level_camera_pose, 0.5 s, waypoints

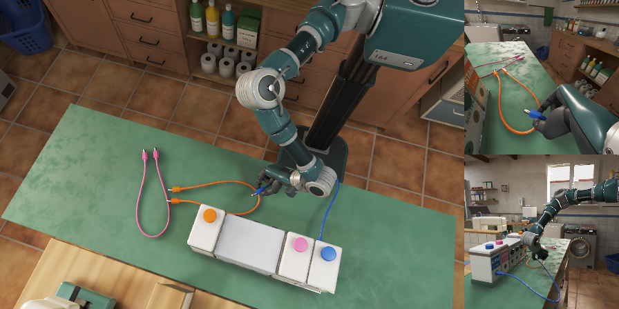R 99 998 299, -44 85 -28, -55 0 84, 5, tips 16 32 124, 16 59 125, 6 45 63, -10 43 56, -22 42 51. Base. Camera 1945, 0 92 39, 100 0 0
R525749325456585472445500584005t500500500i500500500m500500500r500500500l500500500 B500500500

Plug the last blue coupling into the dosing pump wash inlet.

R523748316477587457412500547000t502519494i504481492m500499500r500499500
